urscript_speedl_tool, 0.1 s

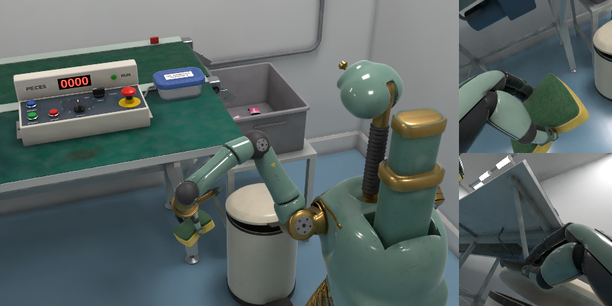R 171 1213 1472, -97 25 1, -24 -94 26, 1, tips 13 33 103, 17 45 103, 4 48 104. L -103 1015 1217, 29 95 7, 62 -14 -77, 39, tips 12 -12 105, 18 -63 106, 4 -63 106. Camera 1602, 0 54 84, 100 1 0

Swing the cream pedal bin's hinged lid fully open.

speedl(in_tool([0.008, 0.194, -0.034, 0.18, 0.14, 0.50]), a=5) # right
rq_move(255) # right
set_thumb([-0.003, -0.041, 0.016]) # right
set_index([0.005, 0.026, 0.011]) # right
set_middle([-0.005, 0.014, 0.005]) # right
speedl(in_tool([0.000, 0.000, 0.000, 0.00, 0.00, 0.00]), a=5) # left
rq_move(180) # left
set_thumb([0.000, 0.000, 0.000]) # left
set_index([0.000, 0.000, 0.000]) # left
set_middle([0.000, 0.000, 0.000]) # left
